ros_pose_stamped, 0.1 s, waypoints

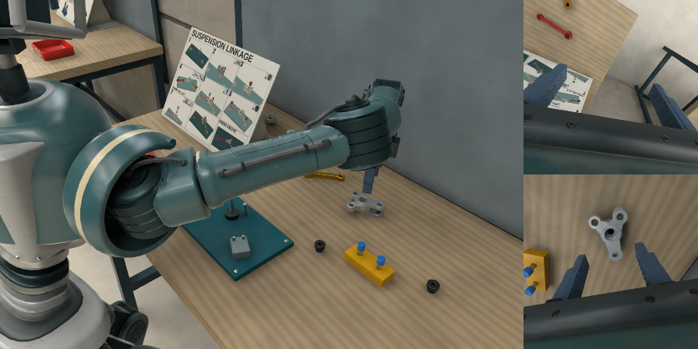R 562 -360 97, 0 0 -100, 97 23 0, 62. L 393 442 387, 0 0 -100, 0 100 0, 110. Base. Camera -222 -638 687, 65 49 -59, 60 -80 -1
right_pose: {position: {x: 0.5619, y: -0.3600, z: 0.0972}, orientation: {x: -0.621, y: -0.784, z: -0.001, w: 0.002}}
right_gripper: {position: 0.0625}
left_pose: {position: {x: 0.3935, y: 0.4418, z: 0.3872}, orientation: {x: 0.000, y: 1.000, z: 0.000, w: 0.000}}
left_gripper: {position: 0.1100}
base: {forward: 0.0000, left: 0.0000, turn_left: 0.000}

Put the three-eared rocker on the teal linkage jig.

right_pose: {position: {x: 0.5619, y: -0.3600, z: 0.0952}, orientation: {x: -0.618, y: -0.786, z: 0.003, w: 0.000}}
right_gripper: {position: 0.0475}
left_pose: {position: {x: 0.3934, y: 0.4415, z: 0.3866}, orientation: {x: 0.000, y: 1.000, z: 0.000, w: 0.000}}
base: {forward: 0.0004, left: 0.0007, turn_left: 0.001}
